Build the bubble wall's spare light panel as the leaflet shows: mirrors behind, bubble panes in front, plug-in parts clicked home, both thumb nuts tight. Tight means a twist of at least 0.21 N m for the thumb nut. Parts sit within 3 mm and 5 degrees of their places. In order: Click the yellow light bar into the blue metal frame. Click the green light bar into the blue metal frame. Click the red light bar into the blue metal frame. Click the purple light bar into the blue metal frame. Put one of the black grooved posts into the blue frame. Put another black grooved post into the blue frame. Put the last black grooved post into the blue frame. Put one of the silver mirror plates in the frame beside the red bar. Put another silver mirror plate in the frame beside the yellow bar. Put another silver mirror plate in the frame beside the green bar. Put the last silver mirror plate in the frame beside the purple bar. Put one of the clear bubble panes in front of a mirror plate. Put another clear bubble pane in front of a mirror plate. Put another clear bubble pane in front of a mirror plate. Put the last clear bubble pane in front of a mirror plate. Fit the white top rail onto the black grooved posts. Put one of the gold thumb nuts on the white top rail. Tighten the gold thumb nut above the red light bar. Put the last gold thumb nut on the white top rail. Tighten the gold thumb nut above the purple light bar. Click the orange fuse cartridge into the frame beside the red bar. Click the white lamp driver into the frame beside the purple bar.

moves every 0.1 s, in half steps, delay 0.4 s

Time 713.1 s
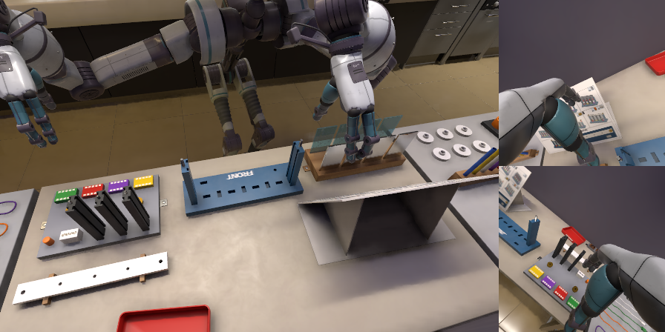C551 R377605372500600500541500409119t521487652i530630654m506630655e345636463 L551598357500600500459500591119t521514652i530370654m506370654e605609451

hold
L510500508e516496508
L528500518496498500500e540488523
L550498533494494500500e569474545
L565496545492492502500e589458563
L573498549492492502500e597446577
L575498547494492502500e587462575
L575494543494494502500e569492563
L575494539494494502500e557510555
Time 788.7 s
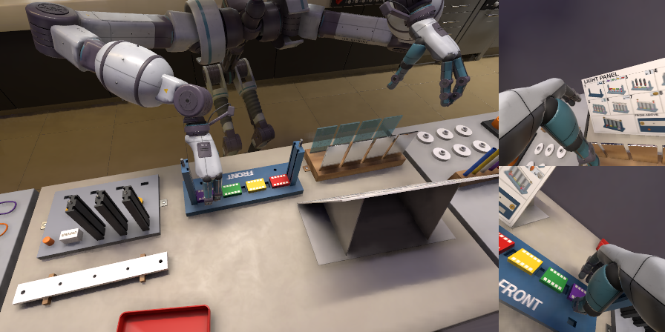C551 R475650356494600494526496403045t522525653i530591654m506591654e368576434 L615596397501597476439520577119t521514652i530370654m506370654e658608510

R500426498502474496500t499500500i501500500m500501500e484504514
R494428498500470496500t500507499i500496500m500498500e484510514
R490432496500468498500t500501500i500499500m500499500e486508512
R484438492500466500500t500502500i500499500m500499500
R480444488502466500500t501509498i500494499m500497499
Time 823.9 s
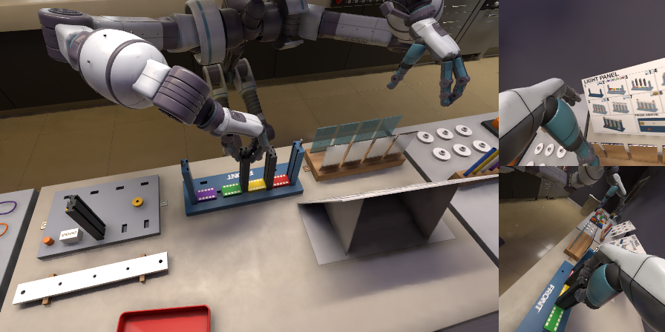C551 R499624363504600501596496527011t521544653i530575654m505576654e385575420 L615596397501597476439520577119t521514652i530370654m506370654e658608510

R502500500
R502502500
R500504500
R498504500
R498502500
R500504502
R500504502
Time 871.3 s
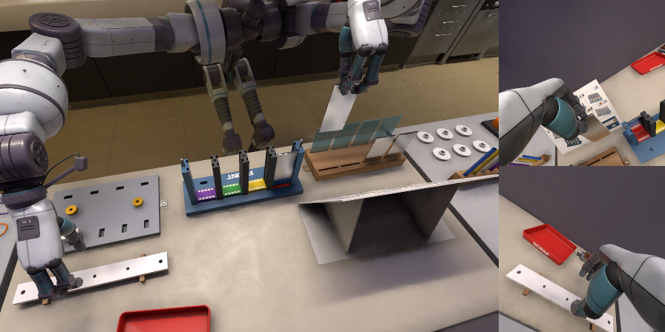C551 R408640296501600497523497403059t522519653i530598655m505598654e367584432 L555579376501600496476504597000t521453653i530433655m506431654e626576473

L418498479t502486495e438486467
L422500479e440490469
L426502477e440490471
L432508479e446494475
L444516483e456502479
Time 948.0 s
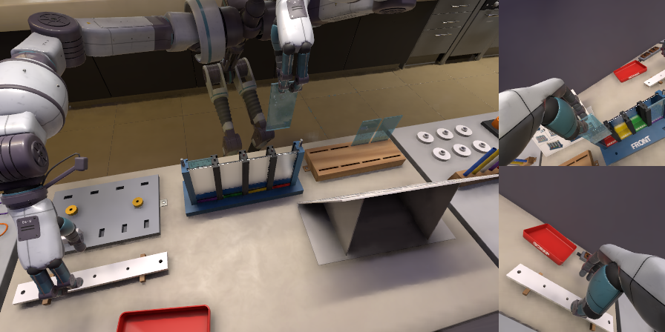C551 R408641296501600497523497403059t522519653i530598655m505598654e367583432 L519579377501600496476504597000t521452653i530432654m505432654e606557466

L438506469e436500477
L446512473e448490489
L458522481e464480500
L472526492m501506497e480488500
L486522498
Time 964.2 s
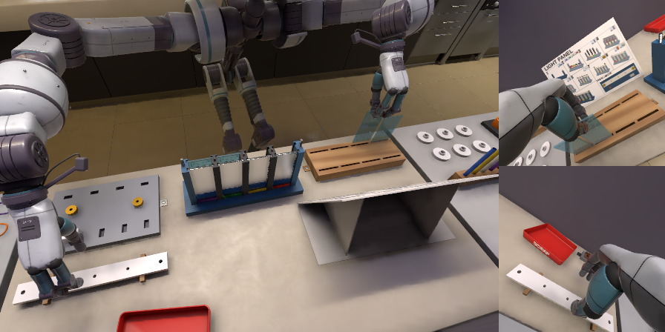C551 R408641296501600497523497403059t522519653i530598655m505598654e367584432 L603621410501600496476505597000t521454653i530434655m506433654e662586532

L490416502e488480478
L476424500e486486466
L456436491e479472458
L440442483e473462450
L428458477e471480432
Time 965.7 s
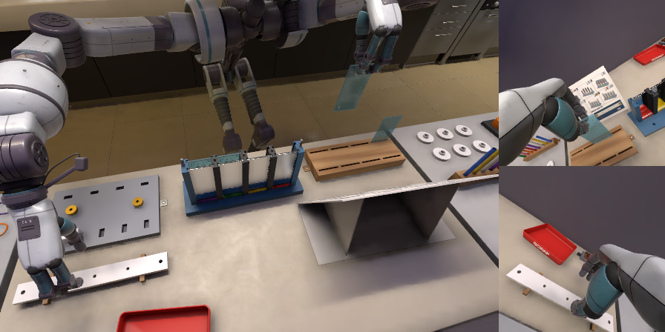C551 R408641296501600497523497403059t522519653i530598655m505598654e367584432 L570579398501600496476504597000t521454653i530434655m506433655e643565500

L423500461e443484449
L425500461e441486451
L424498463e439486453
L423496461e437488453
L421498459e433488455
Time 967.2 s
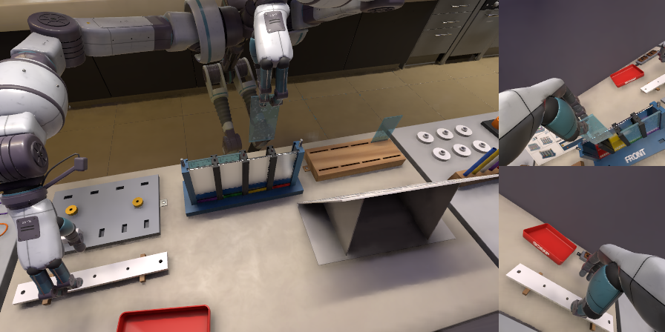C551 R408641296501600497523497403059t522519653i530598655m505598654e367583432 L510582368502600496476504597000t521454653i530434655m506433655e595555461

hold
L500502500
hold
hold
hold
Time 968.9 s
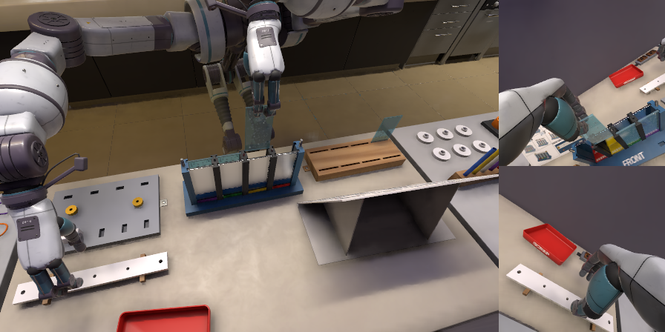C551 R408641296501600497523497403059t522519653i530598655m505598654e367583432 L508588367502600493476508597000t521454653i530434655m506433655e595557460

L500500498t503487496i499508497m500505497
L502500498
L502502498
L502504500
L500504500
L500502500
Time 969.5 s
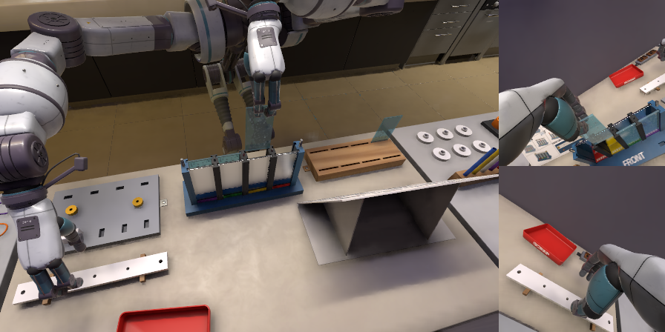C551 R408641296501600497523497403059t522519653i530598655m505598654e367583432 L508588367502600493476507597000t522454653i530434655m506433655e595558460

L498504500
L500506500
L500508500
L502510498
L502510498t502487496m500503499
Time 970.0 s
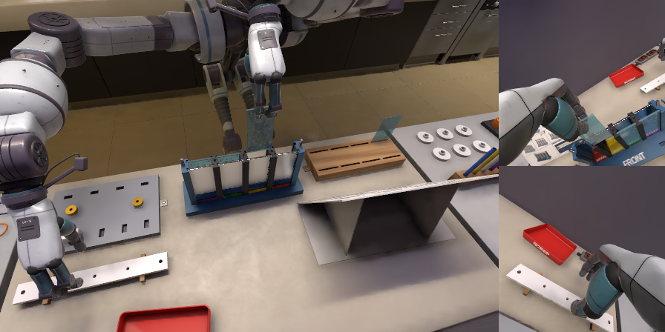C551 R408641296501600497523497403059t522519653i530598655m505598654e367583432 L508589367502600493476507597000t522454653i529434655m506434654e596558460

L500512498
hold
hold
hold
L502500496
L502494496
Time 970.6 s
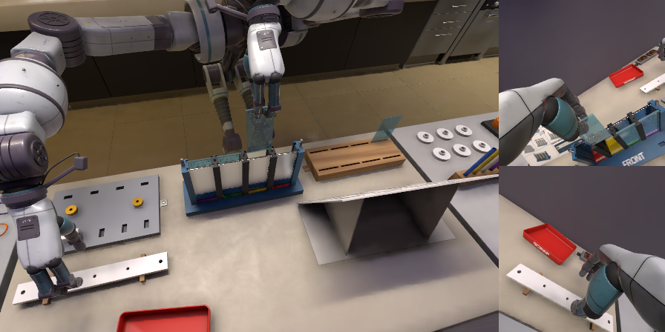C551 R408641296501600497523497403059t522519653i530598655m505598654e367583432 L508590367502600493476508597000t522454653i529434655m506434654e596559459

L498492500500500502500
L494492504498502504500
hold
L500498504
hold
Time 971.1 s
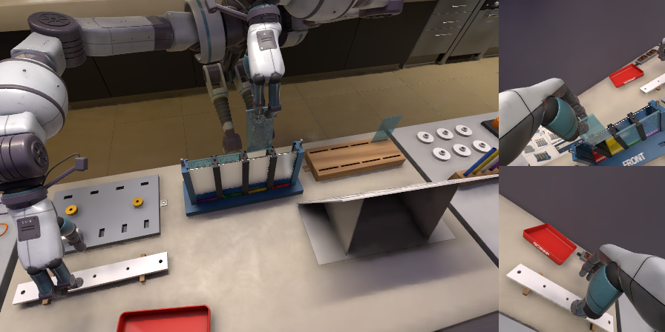C551 R408641296501600497523497403059t522519653i530598655m505598654e367583432 L508589366502600493476507597000t522454653i529434655m506433654e595558459

hold
hold
hold
Lt501487496i500509496
hold
hold
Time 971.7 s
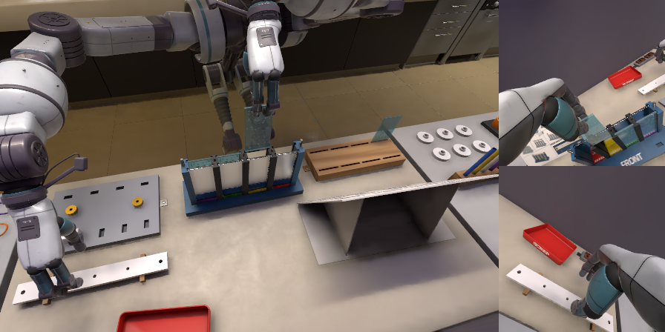C551 R408641296501600497523497403059t522519653i530598655m505598654e367583432 L507588367500600492477508597000t522454653i529434655m506433654e596559460

hold
L500502500
L500504500
L500506500
L500506500
L500506500e502498502
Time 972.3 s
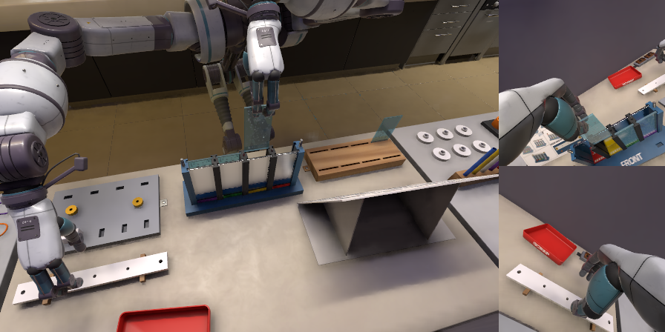C551 R408641296501600497523497403059t522519653i530598655m505598654e367583432 L507588367500600492477508597000t522454653i530434654m506433654e596559460

L500506500e502498502
L498508500e502502500
L498512500e502504500
L500514498
L498514498
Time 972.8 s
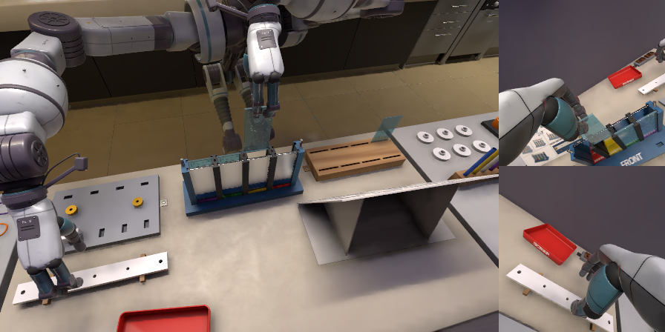C551 R408641296501600497523497403059t522519653i530598655m505598654e367583432 L507589367500600492477508597000t522454653i530434654m506433654e596559460

hold
L496512498502502500500
hold
hold
hold
L498504500
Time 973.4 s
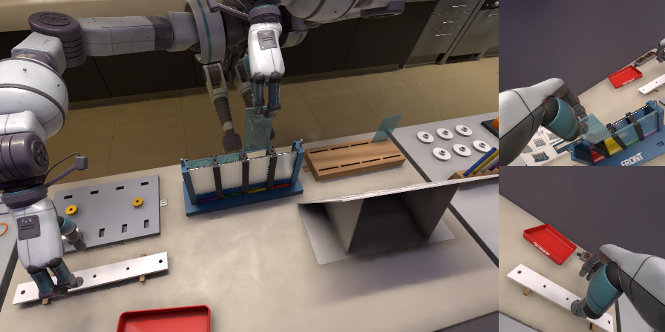C551 R408640296501600497523497403059t522519653i530598655m505598654e367583432 L508590367500600492476508597000t521454653i530434654m506433654e597559460

L500498500
L506498500500500502500
L510498504498500506500
L510498504
L508498502
L502500500500500502500
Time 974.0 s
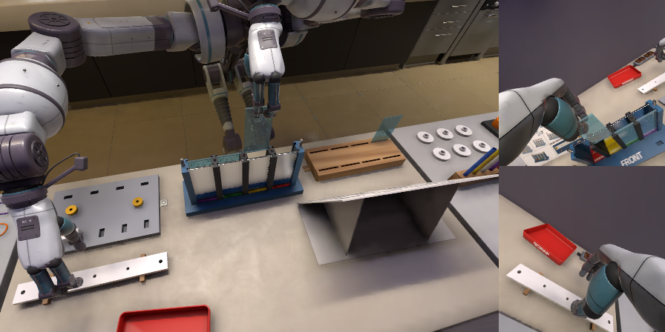C551 R408641296501600497523497403059t522519653i530598655m505598654e367583432 L508589367500600493477507597000t522454653i530434654m506433654e597559460

hold
hold
hold
hold
hold
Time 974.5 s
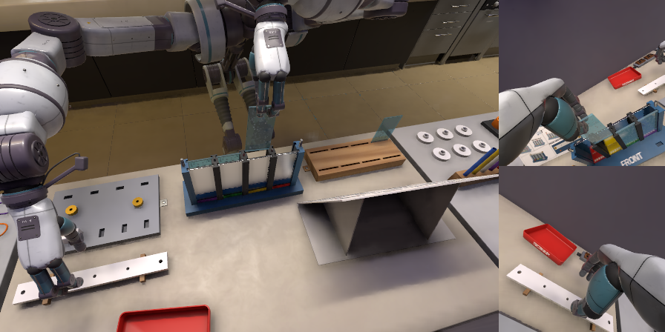C551 R408641296501600497523497403059t522519653i530598655m505598654e367583432 L509589368497600491477508597000t522454653i530434654m505433654e600560461

L500502498
L502502498
L502502500
L502502502
L500504502t500487496i500508497m501505497
L498504500500500498500
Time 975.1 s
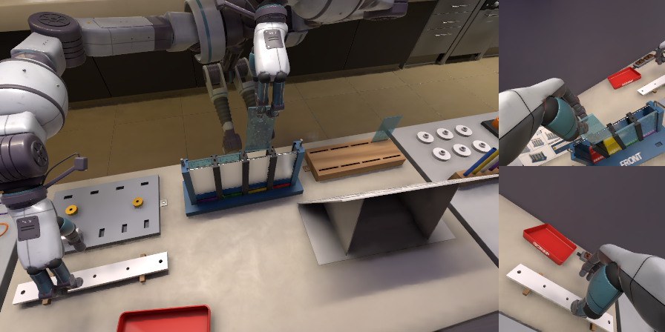C551 R408641296501600497523497403059t522519653i530598655m505598654e367583432 L509590368497600492477508597000t522454653i530434654m505433654e600560461

L496504498
L494504498502500496500
L494506498502500496500
L492506498500500496500
L492506500500500496500
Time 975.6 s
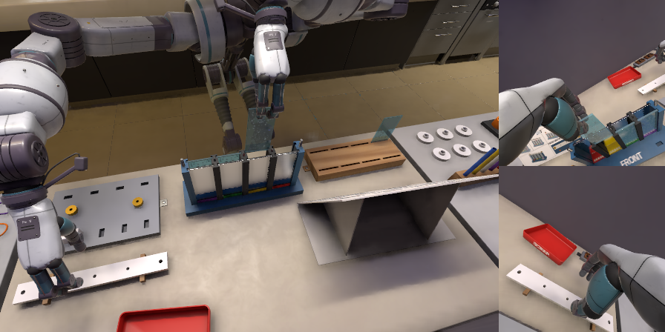C551 R408641296501600497523497403059t522519653i530598655m505598654e367583432 L509590368498600492477508597000t522454653i531434654m506433654e600561461

L494502500500502496500
hold
hold
L500500500
hold
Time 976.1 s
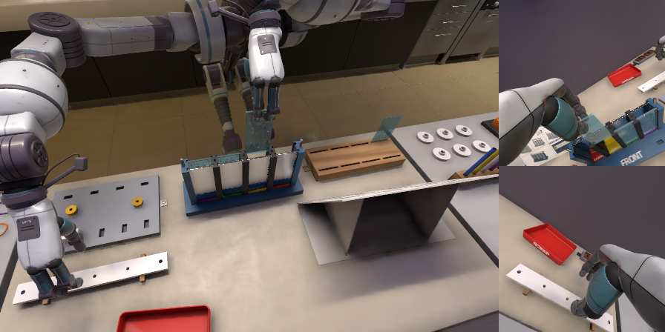C551 R408641296501600497523497403059t522519653i530598655m505598654e367583432 L508592367501600493477507597000t522454653i531434654m506433654e597560459

hold
L500506500
L500514500e500500500
L500526500e502504500
L500532500
L502538500500500498500
L502540502498500498500
L500540502494500498500
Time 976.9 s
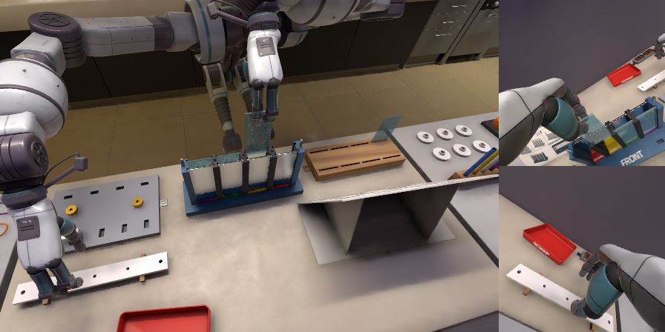C551 R408641296501600497523497403059t522519653i530598655m505598654e367584432 L507594367502600493478508597000t522454653i531434654m506433654e597561459

L500538502490500498500
L498536502486500496500e510506500
L496536502484500496500e508504502
L496536504482500496500e510508502
L498540506480500496500e510514500
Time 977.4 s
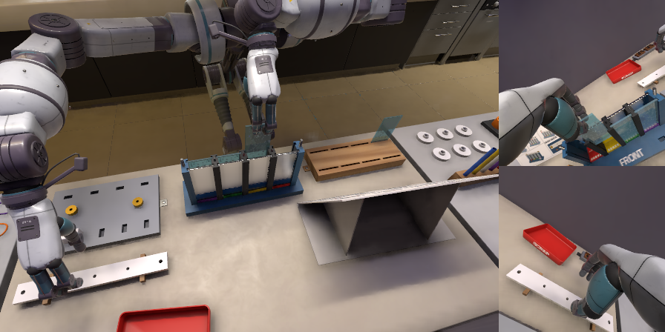C551 R408641296501600497523497403059t522519653i530598655m505598654e367584432 L508604367503599490478510597000t522454653i531434654m506433654e599565458

L500534504480500496500e508510500
L500538504482500496500e506514496
L500536502482500496500e504514496
L500532502484500496500
L500530500490500496500
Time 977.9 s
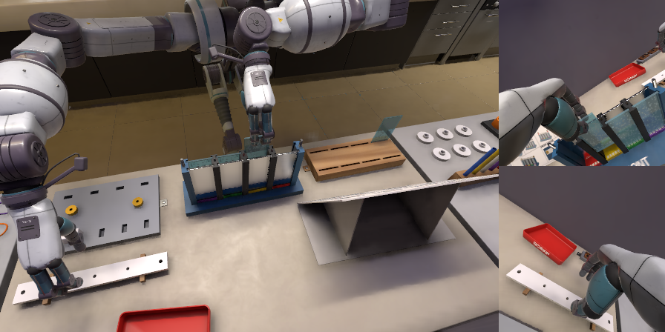C551 R408641296501600497523497403059t522519653i530598655m505598654e367584432 L507613368507597475479526594000t522454653i531433655m506433654e602567459

L498522498492500498500
L500518498
L502516498
L502512496
L502508496
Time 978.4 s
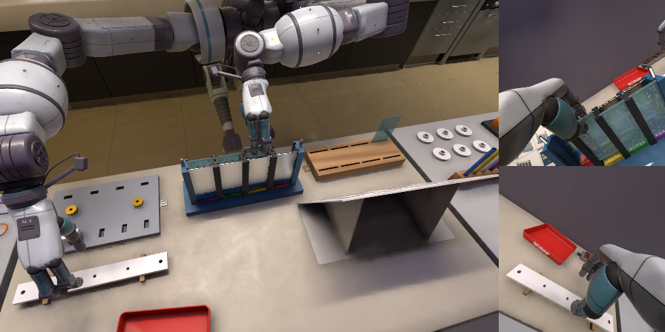C551 R408641296501600497523497403059t522519653i530598655m505598654e367584432 L507622368510592461480540589000t522453653i531433655m506432654e603571458

L500504498t501487496i499510497
L500506498
hold
hold
hold
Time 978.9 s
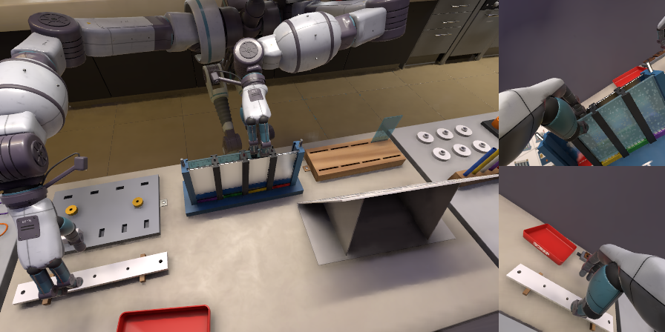C551 R408641296501600497523497403059t522519653i530598655m505598654e367584432 L507625368510591460480541589001t521453653i531433655m506432654e603573457

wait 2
L500502498
L500500498t501491497i499508497m500504498
Lt500497499i500503499m500501499
Lt500501500i500499500m500499500
hold
Li500499500m500499500
Lt500501500i500499500m500498500
Lt500503500i500497500m500496500
Lt500503500m500494501
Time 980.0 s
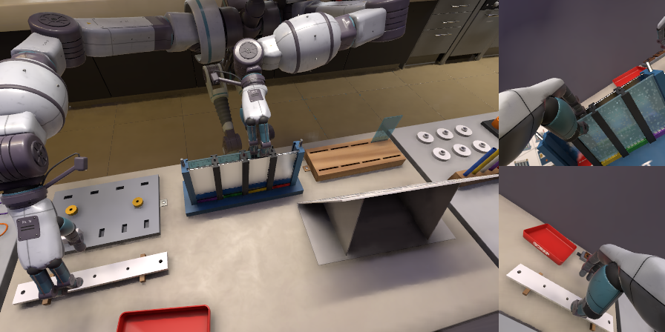C551 R408641296501600497523497403059t522519653i530598655m505598654e367584432 L507625368510591460480542589003t521455653i531431656m506432654e603573457

Lt500503500m500494501
Lt500501500m500494502
Lt500499500m500494502
Lt500498500m500494502
Lt500498500m500494502
L502502496t500498500m500493502
